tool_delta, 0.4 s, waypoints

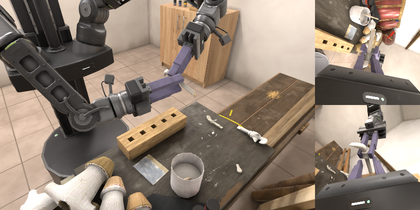R 53 284 466, 91 -12 41, 5 -93 -37, 34. L 44 270 492, -51 58 -63, -21 -80 -57, 22. Camera 1249, -1 61 79, 100 1 0

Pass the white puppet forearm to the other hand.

R501500508500500500474 L499501502500500500492
